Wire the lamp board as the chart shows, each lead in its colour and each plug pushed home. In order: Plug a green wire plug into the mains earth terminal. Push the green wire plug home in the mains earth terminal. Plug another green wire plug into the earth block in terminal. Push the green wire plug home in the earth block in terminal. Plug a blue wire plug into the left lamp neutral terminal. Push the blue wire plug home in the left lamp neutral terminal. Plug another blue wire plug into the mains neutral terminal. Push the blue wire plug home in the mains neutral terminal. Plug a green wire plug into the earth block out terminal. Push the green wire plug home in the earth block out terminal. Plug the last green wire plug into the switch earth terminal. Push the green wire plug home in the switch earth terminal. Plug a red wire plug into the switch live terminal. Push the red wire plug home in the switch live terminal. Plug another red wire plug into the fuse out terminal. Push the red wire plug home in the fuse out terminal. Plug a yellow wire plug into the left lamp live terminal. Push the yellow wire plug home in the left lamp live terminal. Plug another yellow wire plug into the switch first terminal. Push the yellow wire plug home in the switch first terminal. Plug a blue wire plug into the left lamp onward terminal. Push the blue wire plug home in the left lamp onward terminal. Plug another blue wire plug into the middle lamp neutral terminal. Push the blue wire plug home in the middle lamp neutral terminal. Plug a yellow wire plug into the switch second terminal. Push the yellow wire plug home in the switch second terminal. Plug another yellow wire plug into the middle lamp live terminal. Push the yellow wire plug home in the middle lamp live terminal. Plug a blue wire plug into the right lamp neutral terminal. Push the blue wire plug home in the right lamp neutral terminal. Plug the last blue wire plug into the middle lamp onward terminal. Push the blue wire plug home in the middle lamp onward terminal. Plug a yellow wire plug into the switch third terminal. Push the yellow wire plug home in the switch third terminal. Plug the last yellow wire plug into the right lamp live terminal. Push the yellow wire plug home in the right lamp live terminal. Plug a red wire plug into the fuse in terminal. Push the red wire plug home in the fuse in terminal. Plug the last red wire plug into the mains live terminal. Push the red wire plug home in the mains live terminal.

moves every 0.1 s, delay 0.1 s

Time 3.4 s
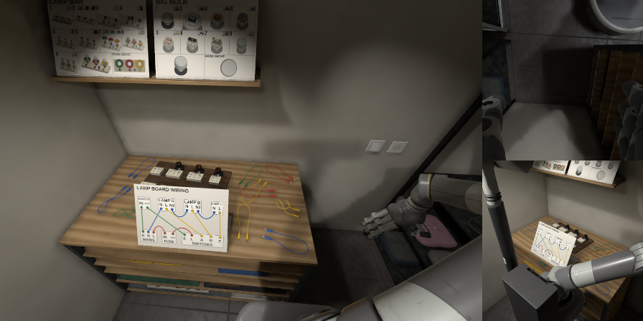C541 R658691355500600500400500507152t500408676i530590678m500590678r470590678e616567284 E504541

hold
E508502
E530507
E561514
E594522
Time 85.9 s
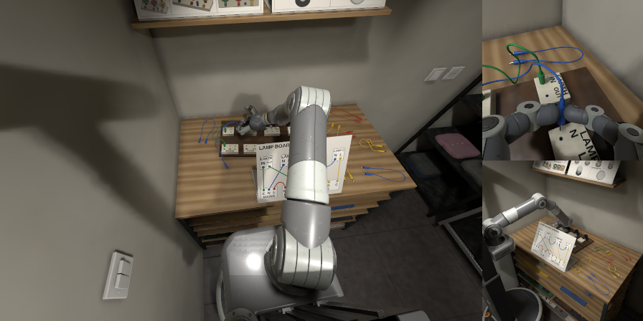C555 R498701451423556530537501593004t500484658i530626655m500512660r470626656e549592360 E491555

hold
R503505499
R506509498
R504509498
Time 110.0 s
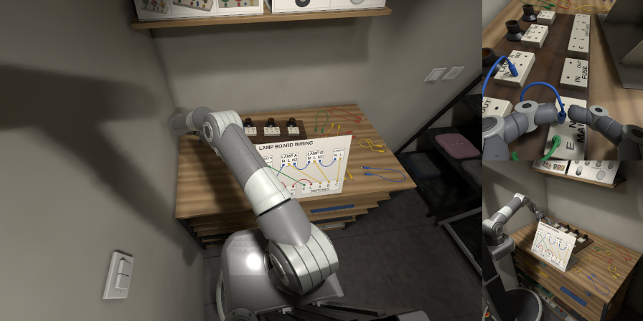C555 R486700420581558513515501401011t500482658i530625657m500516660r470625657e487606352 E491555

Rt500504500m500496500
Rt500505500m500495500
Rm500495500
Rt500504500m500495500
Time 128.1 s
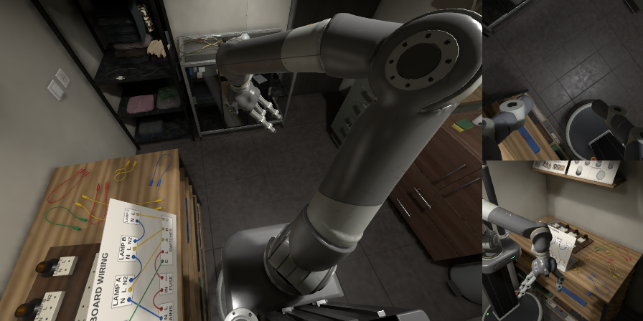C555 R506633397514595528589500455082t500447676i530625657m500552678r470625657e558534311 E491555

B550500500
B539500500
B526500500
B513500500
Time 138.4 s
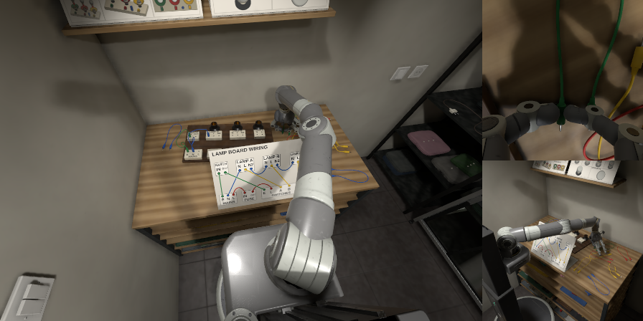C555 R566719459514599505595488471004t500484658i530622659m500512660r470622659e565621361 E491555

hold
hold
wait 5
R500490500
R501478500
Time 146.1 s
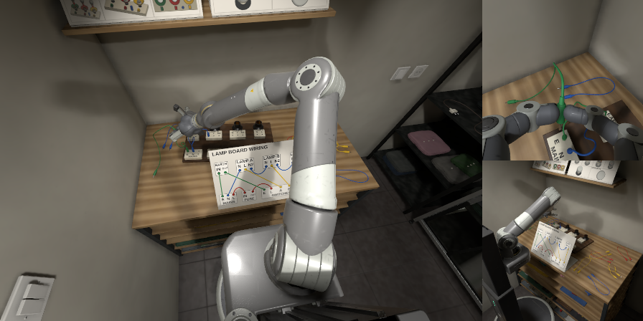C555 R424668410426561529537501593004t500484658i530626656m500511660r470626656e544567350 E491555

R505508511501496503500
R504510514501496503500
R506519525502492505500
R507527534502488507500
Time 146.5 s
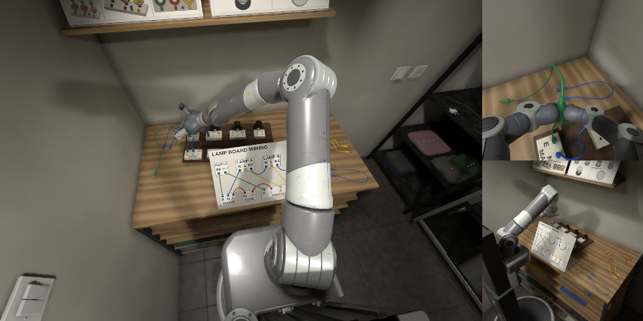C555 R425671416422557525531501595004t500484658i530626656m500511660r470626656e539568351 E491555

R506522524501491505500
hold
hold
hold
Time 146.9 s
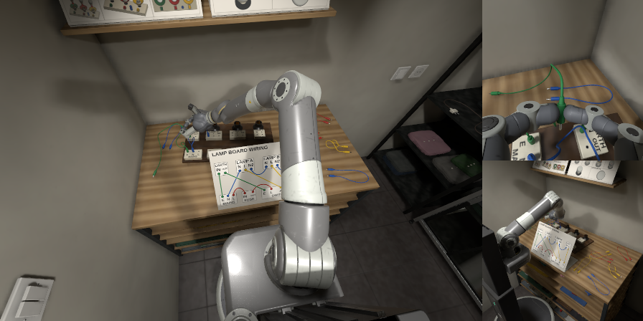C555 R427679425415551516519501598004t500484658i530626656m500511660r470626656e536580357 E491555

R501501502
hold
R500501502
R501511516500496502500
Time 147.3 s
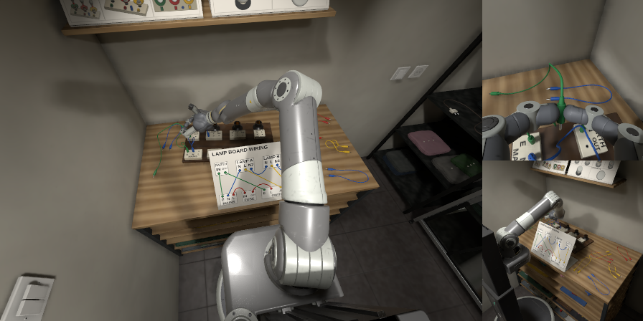C555 R427678425415551517519500598004t500484658i530626656m500511660r470626656e537580357 E491555

R503524531501492505500
R504534533501492505500
R503537524500494504500
R502534513
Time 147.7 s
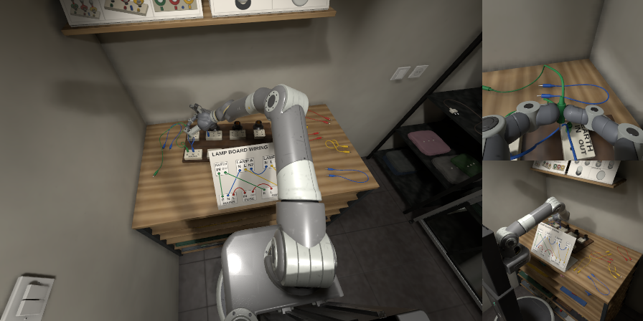C555 R428687435412546509510501599004t500484658i530626656m500511660r470626656e532596362 E491555

R502530505
R501519501501501500500
R500508500
hold
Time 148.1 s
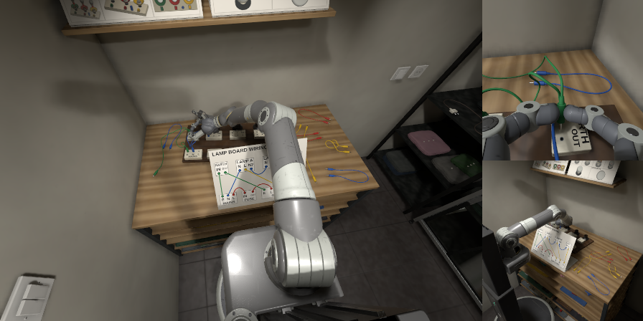C555 R429700439411545506507501600004t500484658i530626656m500511660r470626656e529610365 E491555

hold
hold
hold
hold
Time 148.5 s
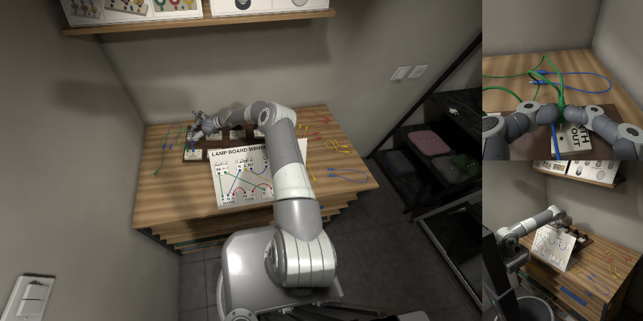C555 R429700439411545507508500600004t500484658i530626656m500511660r470626656e529610365 E491555

R504505501500500499500
R507510502500500498500
R504510502
R501507500
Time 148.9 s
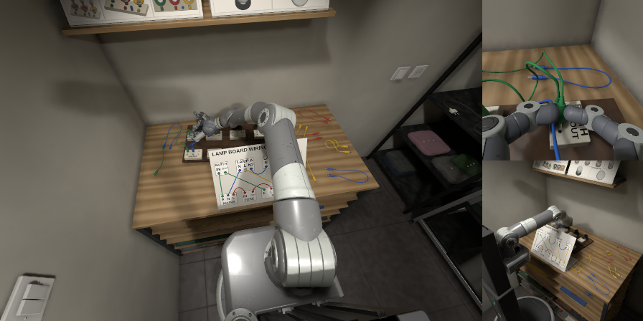C555 R430703439412547507508500600004t500484658i530626656m500511660r470626656e529611365 E491555

R501505499
R503503500
R505503500500500496500
R505501500499500492500
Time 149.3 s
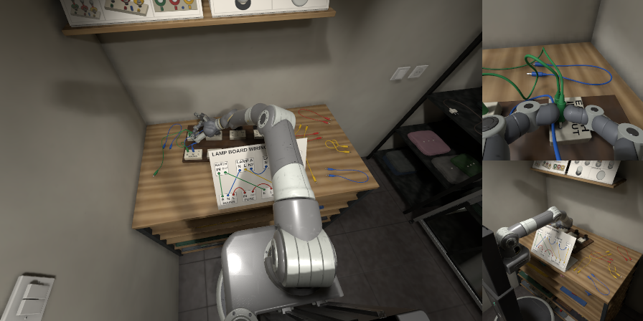C555 R431705439412547507508500600004t500484658i530626656m500511660r470626656e529613365 E491555

R505500500499500491500
R505500500500500491500
R505500499499500491500
R505501499499500491500
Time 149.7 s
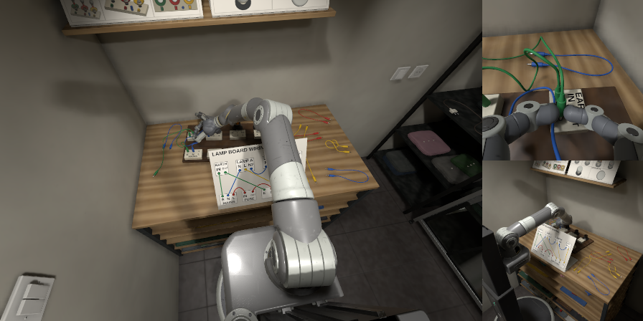C555 R434705439420560506508500600004t500484658i530626656m500511660r470626656e524605364 E491555

R504501499499499491500
R504501500499499492500
R502502500500500495500
R502502500
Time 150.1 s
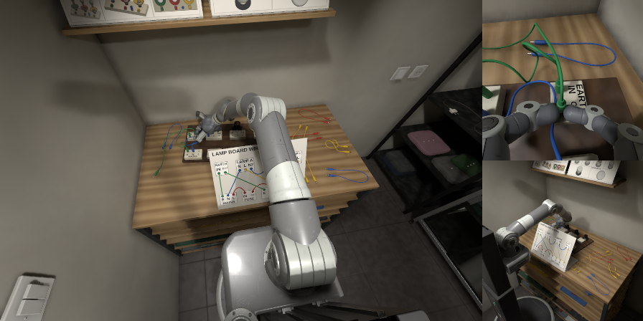C555 R435706439426568505508501600004t500484658i530626656m500511660r470626656e520601363 E491555

R502503500
R502504500
hold
hold
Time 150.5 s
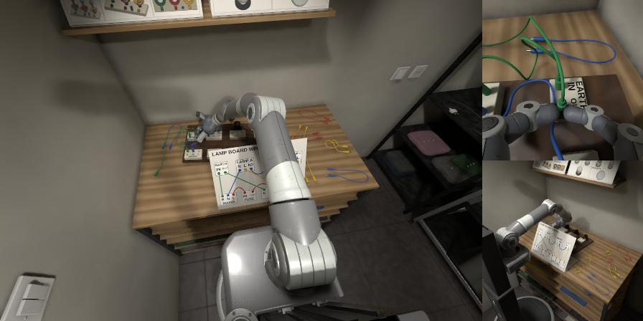C555 R436707439427568506508500600004t500484658i530626656m500511660r470626656e520601363 E491555

hold
hold
Rt500498500i500499501m500505500r500499501
R500500500t500497500m500506500
Rm500507500
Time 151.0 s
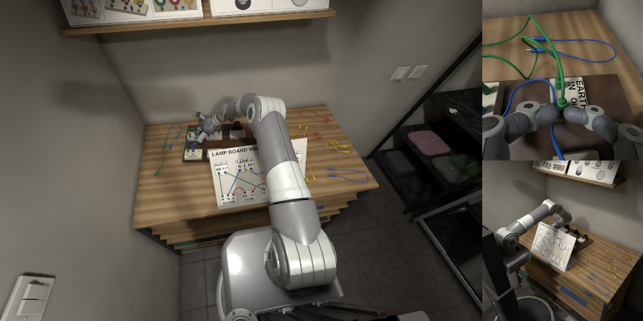C555 R436707439427568506508500600006t500483658i530626656m500512660r470626656e520601363 E491555

Rm500503500
R500498500
R498492501500500504500m500499500
R496487501501500508500t500501500
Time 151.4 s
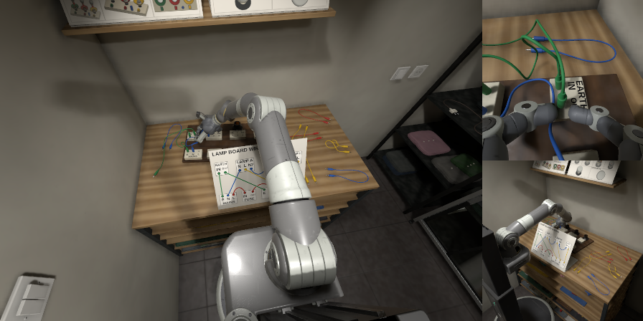C555 R436706439426568506508500600013t500481658i530625657m500517660r470625657e520601362 E491555

R497486501501500509500
R498488501500500508500
R498493501500500506500
hold
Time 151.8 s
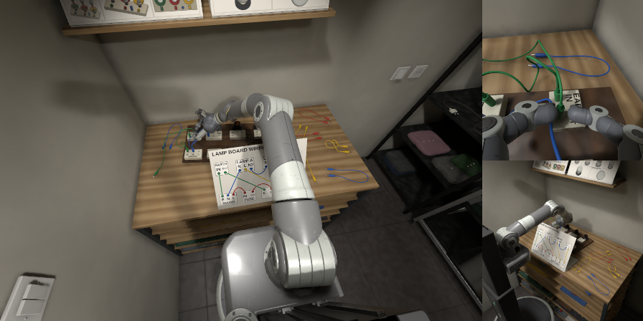C555 R434701439419558506508500600011t500482658i530625657m500517660r470625657e525602363 E491555

hold
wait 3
R501500499
hold
hold
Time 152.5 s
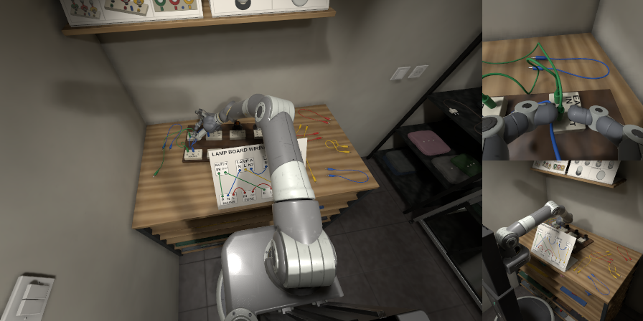C555 R434700439418557506508500600011t500482658i530625657m500516660r470625657e526602364 E491555

hold
Rt500505500m500495500
hold
Rm500495500
Rt500504500m500495500
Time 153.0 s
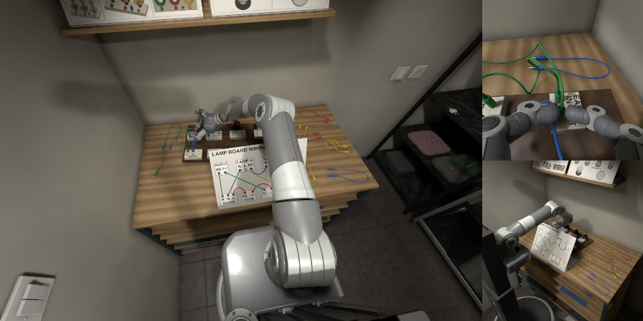C555 R434700439418557506508500600003t500486658i530625657m500512660r470625657e526602364 E491555

Rt500499500m500495500
Rm500495500
R500502500t500503498i500498501m500495497r500498501
R500504500t500505498i500497503m500496497r500497503
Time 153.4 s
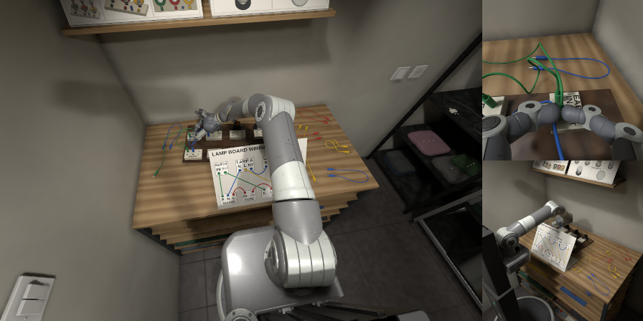C555 R434700439418557506508500600000t500485658i530625657m500508660r470625657e526602364 E491555

R499505500i500495504r500495504
R499505500i500494505r500494505
R499505499t500503499i500496503m500496498r500496503
R499505500t500504498i500501499m500495497r500501499
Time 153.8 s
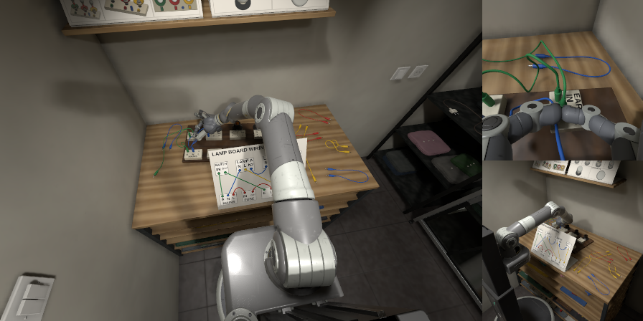C555 R434702439418557506508500600000t500488657i530616665m500507659r470616665e526604364 E491555

R499505500i500503497m500494497r500503497
R499504500t500503498m500496498
R499503500t500502499i500504497m500497499r500504497
hold
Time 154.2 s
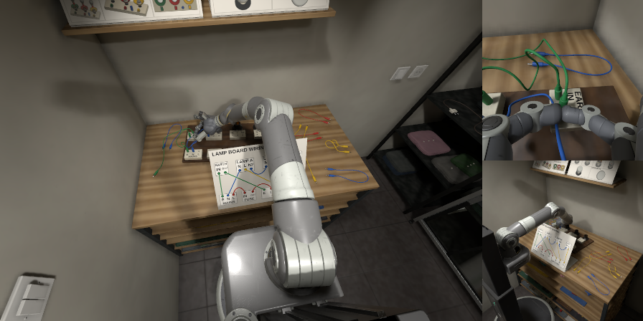C555 R434704439418557506508500600000t500488657i530613667m500507659r470613667e526605364 E491555

Ri500504497r500504497
R499500500
Ri500501499r500501499
R499498500t500502499m500498499
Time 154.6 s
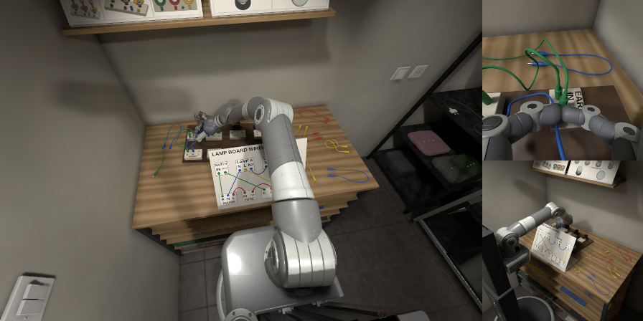C555 R434704439418557506508500600000t500488657i530617664m500507659r470617664e526605364 E491555

R499494500t500498500i500504496m500503500r500504496
R499493500t500495500i500507494m500507501r500507494
R499495500t500494500i500507494m500508501r500507494
R499496500t500494500m500507501
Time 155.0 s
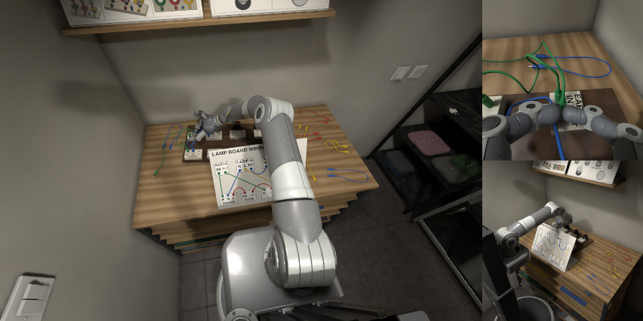C555 R433702439418557506508500600005t500485657i530623658m500513659r470623658e526604364 E491555

R499495500t500495501
R500495500
hold
hold
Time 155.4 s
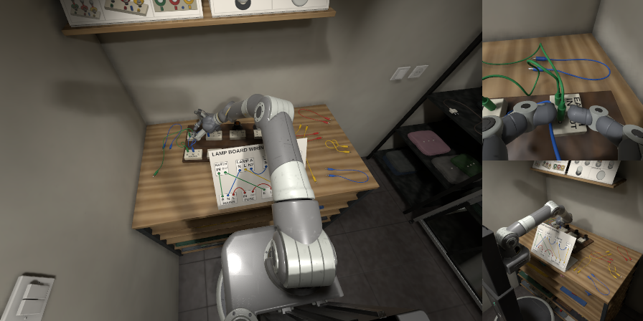C555 R433700439418557506508500600013t500480658i530625657m500517660r470625657e526603364 E491555

R500500500t500501500
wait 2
Rt500501500
hold
R499499500
R497497500
R494496501
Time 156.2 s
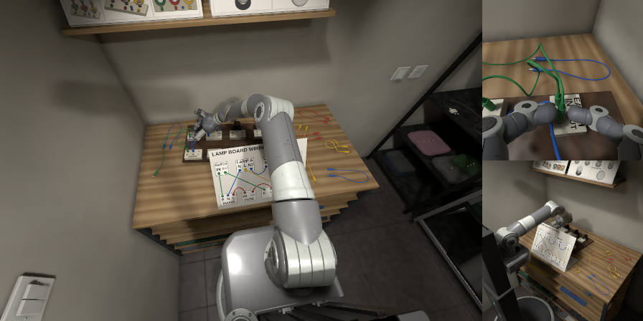C555 R433700439418557506508500600012t500481658i530625657m500517660r470625657e525602363 E491555

R492497501
R493499500
R496500500
hold
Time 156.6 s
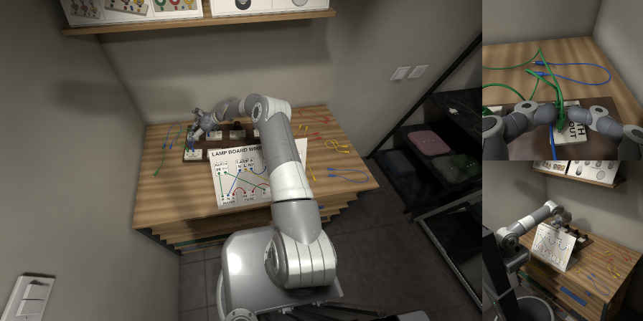C555 R430699440418557506508500600012t500481658i530625657m500517660r470625657e524603363 E491555

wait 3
Rt500503500m500497500
Rt500505500m500495500
hold
Rt500504500m500495500
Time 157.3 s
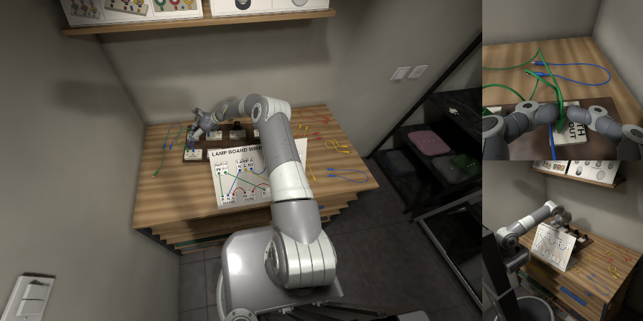C555 R430699440418557506508500600008t500483658i530625657m500515660r470625657e524603363 E491555

Rt500504500m500495500
Rt500504500m500495500
Rt500504500m500495500
Rt500504500m500495500
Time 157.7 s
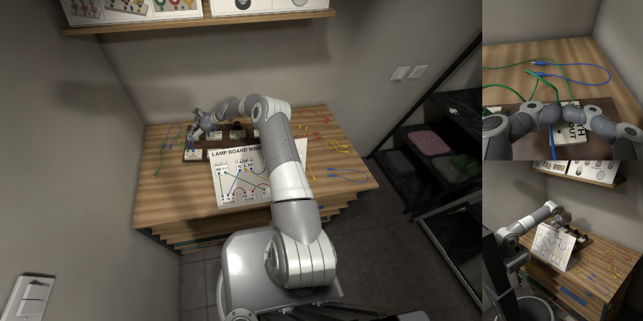C555 R430699440418557506508500600000t500488658i530625657m500509660r470625657e524603363 E491555

Rt500505499m500494499
Rt500505499m500494499
Rt500506498
Rt500504497i500499501m500493496r500499501
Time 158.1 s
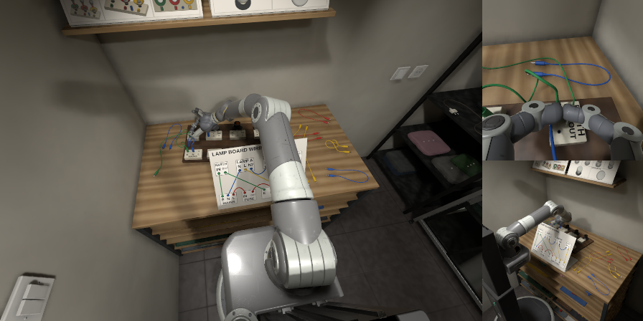C555 R430699440418557506508500600000t500489659i530625657m500508662r470625657e524603363 E491555

Rt500508494i500495504m500485491r500495504
Rt500513491i500493506m500478485r500493506
Rt500514490i500493506m500476483r500493506
Ri500492506m500477484r500492506
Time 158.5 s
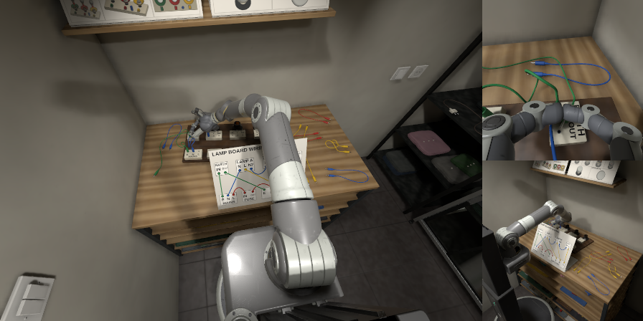C555 R430699440418557506508500600000t500490659i530621660m500507662r470621660e524603363 E491555

Ri500492506r500492506
Ri500492506r500492506
Ri500492505r500492505
Ri500492505r500492505
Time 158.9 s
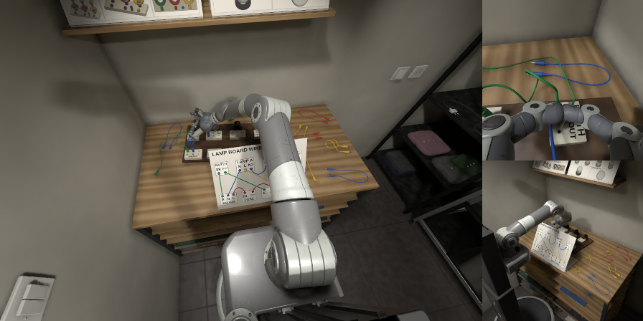C555 R430699440418557506508500600000t500491658i530612667m500507661r470612667e524603363 E491555

Ri500495503r500495503
Ri500494503r500494503
hold
Ri500496502r500496502
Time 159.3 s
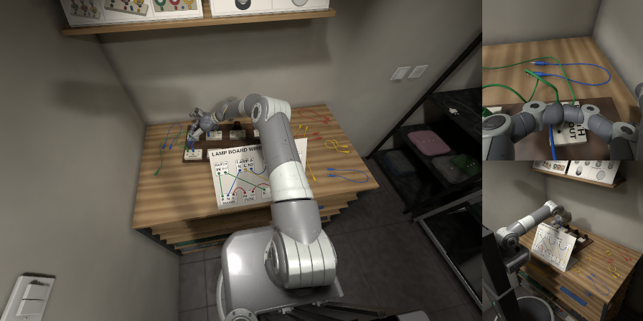C555 R430699440418557506508500600000t500491658i530603673m500507661r470603673e524603363 E491555

Ri500495502r500495502
hold
Ri500496502r500496502
Ri500497501r500497501
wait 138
Rt500513491i500501500m500479485r500501500
Rt500505495i500510495m500488491r500510495
Rt500494499i500517491m500503497r500517491
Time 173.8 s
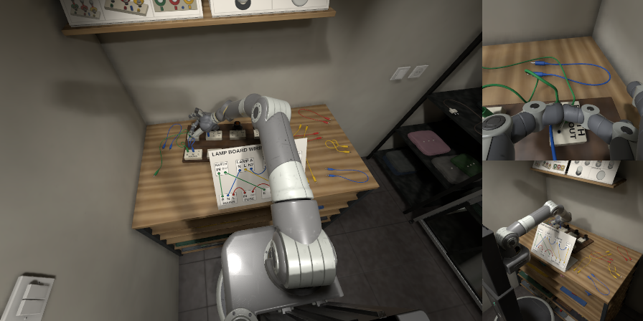C555 R430699440418557506508500600000t500491658i530595676m500507661r470595676e524603363 E491555

Rt500488501i500522486m500512499r500522486
Rt500489501m500512500
Rt500492500i500514490r500514490
hold
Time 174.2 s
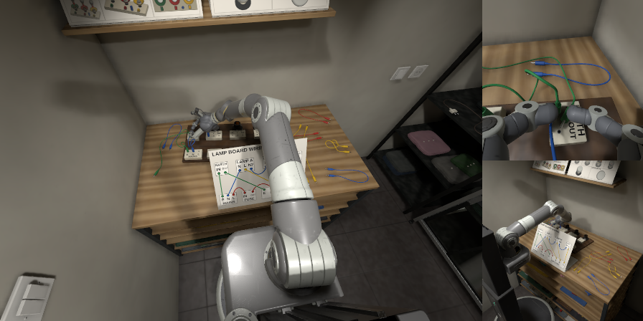C555 R430699440418557506508500600013t500481659i530617663m500517660r470617663e524603363 E491555

Ri500506495r500506495
Rm500501500
hold
R502497499i500503497r500503497
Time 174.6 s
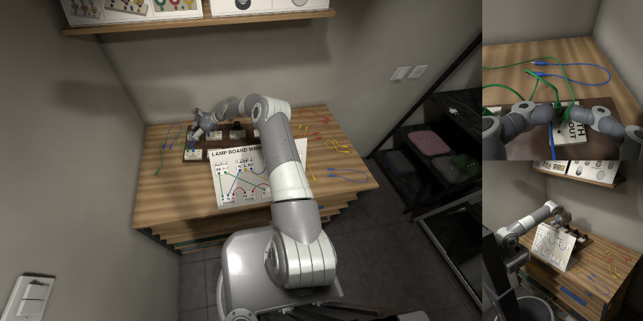C555 R430699440418557506508500600018t500478657i530622659m500519660r470622659e524603363 E491555

R510491499
R518484499500500498500
R524477499500500496500
R526471498499500492500
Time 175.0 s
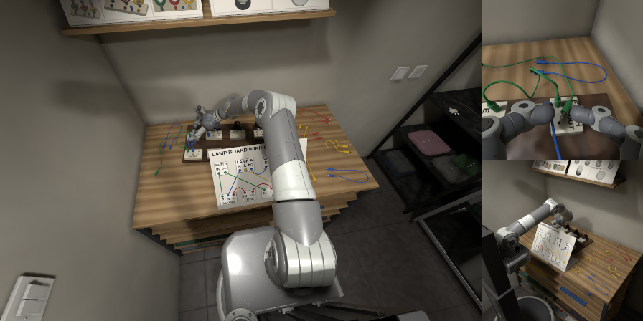C555 R435694439419559506508500600018t500478658i530622659m500520660r470622659e526598363 E491555

R526463497497499486500
R523458497494498479500
R517460498492498472500
R507464495491499468500
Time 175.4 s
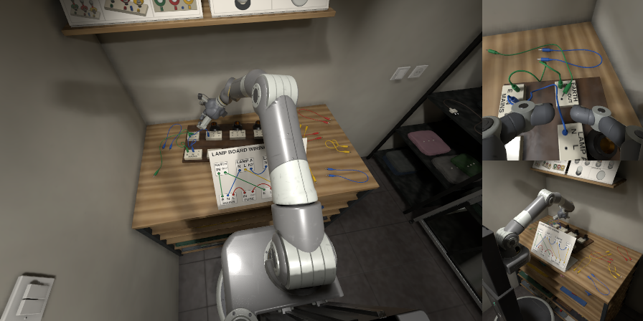C555 R447679438436577502508504600018t500478658i530622659m500520660r470622659e522580356 E491555

R494464487492504471500
R481466476494510477500
R466479465496519484500
R455494460497526488500
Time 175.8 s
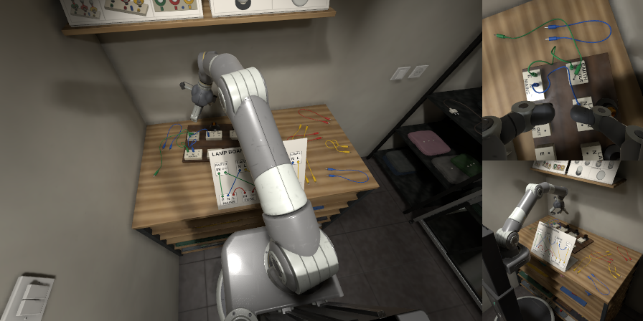C555 R441664428469595499527510596018t500478658i530622659m500520660r470622659e497568342 E491555

R451504459497530489500
R452508461497533490500
R454508463496533490500
R456508465495533491500
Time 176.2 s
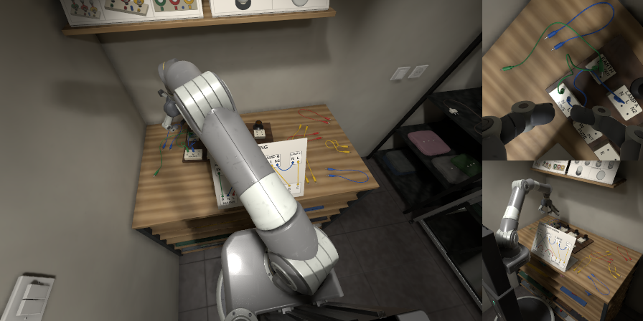C555 R424666413483598504565508575018t500478658i530622659m500520660r470622659e483565330 E491555

R458510466493533492500
R460512466492533493500
R461517468492533494500
R463523470491533496500
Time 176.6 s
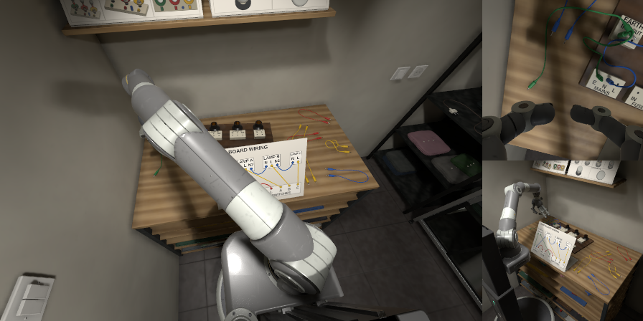C555 R406671398496600499595504532018t500478658i530622659m500520660r470622659e466576321 E491555

R467533472490533497500
R473542476491532499500
R478550482492528500500
R484550488493522501500
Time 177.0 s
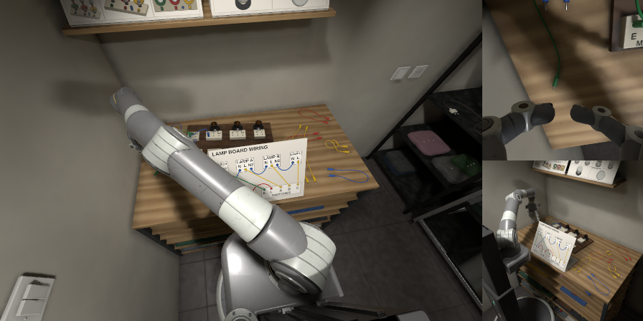C555 R392687386497599487598500482018t500478658i530622659m500520660r470622659e458594322 E491555

R492545494496514502500
R496533498498506502500
R499515499
R500504501
